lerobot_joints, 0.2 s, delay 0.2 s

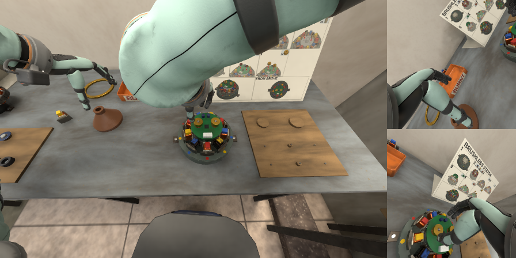R joints 159 32 -112 114 132 -87 155, 431 10 982, 0 0 -100, 86 -50 0, 44, tips 13 10 105, 20 66 105, 5 68 105. L joints 55 68 4 129 126 -134 88, 463 268 1003, 0 0 -100, -97 26 0, 81, tips 13 10 103, 18 -89 104, 3 -90 105. Torso joints 140. Base. Head 3 41. Camera 213 7 1233, 54 4 -84, 6 -100 -1
{"right_j1.pos": 159.5, "right_j2.pos": 31.6, "right_j3.pos": -111.6, "right_j4.pos": 113.7, "right_j5.pos": 131.8, "right_j6.pos": -87.4, "right_j7.pos": 155.1, "right_grip.pos": 54, "right_thumb_x.pos": 12.9, "right_thumb_y.pos": 10.4, "right_thumb_z.pos": 104.6, "right_index_x.pos": 19.8, "right_index_y.pos": 65.7, "right_index_z.pos": 105.5, "right_middle_x.pos": 5.4, "right_middle_y.pos": 67.8, "right_middle_z.pos": 105.4, "left_j1.pos": 54.6, "left_j2.pos": 67.6, "left_j3.pos": 4.3, "left_j4.pos": 129.3, "left_j5.pos": 126.1, "left_j6.pos": -134.1, "left_j7.pos": 88.5, "left_grip.pos": 100, "left_thumb_x.pos": 12.8, "left_thumb_y.pos": 10.4, "left_thumb_z.pos": 103.3, "left_index_x.pos": 17.8, "left_index_y.pos": -89.1, "left_index_z.pos": 104.2, "left_middle_x.pos": 3.4, "left_middle_y.pos": -89.6, "left_middle_z.pos": 105.2, "t1.pos": 139.8, "forward.pos": 0.0, "left.pos": 0.0, "turn_left.pos": 0.0, "pan.pos": 3.4, "tilt.pos": 41.3}

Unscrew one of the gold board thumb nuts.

{"right_j1.pos": 162.3, "right_j2.pos": 20.7, "right_j3.pos": -119.5, "right_j4.pos": 102.9, "right_j5.pos": 151.8, "right_j6.pos": -92.1, "right_j7.pos": 169.4, "right_grip.pos": 36, "right_thumb_x.pos": 13.3, "right_thumb_y.pos": 25.3, "right_thumb_z.pos": 103.0, "right_index_x.pos": 19.9, "right_index_y.pos": 59.1, "right_index_z.pos": 104.9, "right_middle_x.pos": 5.4, "right_middle_y.pos": 61.3, "right_middle_z.pos": 103.9, "left_j1.pos": 54.7, "left_j2.pos": 67.5, "left_j3.pos": 4.2, "left_j4.pos": 129.3, "left_j5.pos": 126.0, "left_j6.pos": -134.1, "left_j7.pos": 88.5, "left_grip.pos": 100, "left_thumb_x.pos": 12.8, "left_thumb_y.pos": 10.4, "left_thumb_z.pos": 103.3, "left_index_x.pos": 17.8, "left_index_y.pos": -89.1, "left_index_z.pos": 104.2, "left_middle_x.pos": 3.4, "left_middle_y.pos": -89.6, "left_middle_z.pos": 105.2, "t1.pos": 140.0, "forward.pos": 0.0, "left.pos": 0.0, "turn_left.pos": 0.0, "pan.pos": 3.4, "tilt.pos": 41.4}
